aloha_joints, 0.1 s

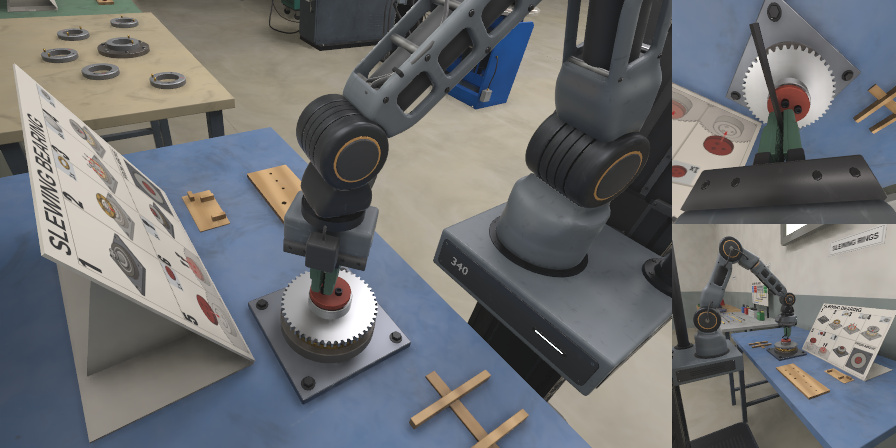R joints 10 16 118 -1 45 128, 443 -67 110, 1 -1 -100, -68 74 -1, 5. Torso joints 505. Base. Camera 652 214 482, -47 -61 -63, -83 55 8
[0.169, 0.287, 2.066, -0.012, 0.780, 2.237, 0.05, 0.505, 0.000, 0.000, 0.000]

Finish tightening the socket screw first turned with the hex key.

[0.170, 0.297, 2.065, -0.010, 0.778, 2.399, 0.00, 0.505, 0.000, 0.000, 0.000]
